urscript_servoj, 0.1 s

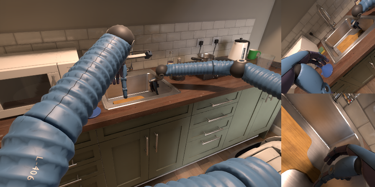R joints 102 9 -99 68 -117 71 -117, 937 83 84, -5 -10 -99, 100 0 -5, 60, tips 15 4 144, 24 79 142, 6 79 142, -9 31 71. L joints 25 105 13 125 97 -75 38, 518 477 403, 0 0 -100, -100 0 0, 116, tips 15 27 139, 23 -111 142, 6 -111 142, -11 -112 137. Torso joints 241. Camera -57 623 711, 80 -33 -49, -38 -92 -1
servoj([1.7723, 0.1641, -1.7334, 1.1794, -2.0366, 1.2318, -2.0399]) # right
rq_move(124) # right
set_thumb([0.015, 0.004, 0.144]) # right
set_index([0.024, 0.079, 0.142]) # right
set_middle([0.006, 0.079, 0.142]) # right
set_ring([-0.009, 0.031, 0.071]) # right
servoj([0.4279, 1.8344, 0.2264, 2.1800, 1.6929, -1.3128, 0.6686]) # left
rq_move(0) # left
set_thumb([0.015, 0.027, 0.139]) # left
set_index([0.023, -0.111, 0.142]) # left
set_middle([0.006, -0.111, 0.142]) # left
set_ring([-0.011, -0.112, 0.137]) # left
set_torso([0.241])

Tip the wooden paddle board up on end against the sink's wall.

servoj([1.7352, 0.1579, -1.7549, 1.1702, -2.0680, 1.1972, -2.0173]) # right
set_ring([-0.009, 0.031, 0.070]) # right
